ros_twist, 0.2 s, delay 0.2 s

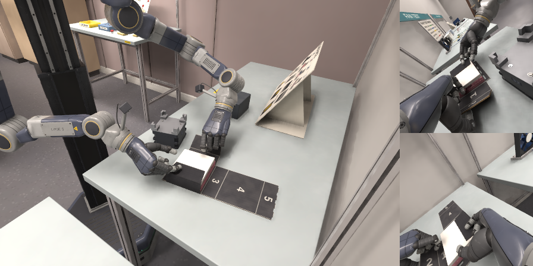R 450 175 57, 17 88 -43, 94 -28 -20, 26, tips 15 18 125, 15 74 125, 6 44 74, -10 40 66, -21 39 60. L 437 311 27, 5 -10 -99, -51 85 -11, 22, tips 16 -21 106, 17 -73 108, 6 -44 74, -10 -40 66, -21 -39 60. Base. Camera 904 -73 527, -65 48 -58, 58 82 3

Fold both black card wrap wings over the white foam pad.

right_twist: {linear: {x: 0.000, y: 0.000, z: 0.000}, angular: {x: 0.00, y: 0.00, z: 0.00}}
right_gripper: {position: 0.030}
right_thumb: {thumb_x: 0.000, thumb_y: 0.000, thumb_z: 0.000}
right_index: {index_x: 0.000, index_y: 0.000, index_z: 0.000}
right_middle: {middle_x: 0.000, middle_y: 0.000, middle_z: 0.000}
right_ring: {ring_x: 0.000, ring_y: 0.000, ring_z: 0.000}
right_little: {little_x: 0.000, little_y: 0.000, little_z: 0.000}
left_twist: {linear: {x: 0.070, y: -0.112, z: 0.044}, angular: {x: 0.00, y: 0.00, z: 0.00}}
left_gripper: {position: 0.021}
left_thumb: {thumb_x: 0.000, thumb_y: 0.000, thumb_z: 0.000}
left_index: {index_x: 0.000, index_y: 0.000, index_z: 0.000}
left_middle: {middle_x: 0.000, middle_y: 0.000, middle_z: 0.000}
left_ring: {ring_x: 0.000, ring_y: 0.000, ring_z: 0.000}
left_little: {little_x: 0.000, little_y: 0.000, little_z: 0.000}
cmd_vel: {linear: {x: 0.000, y: 0.000}, angular: {z: 0.00}}
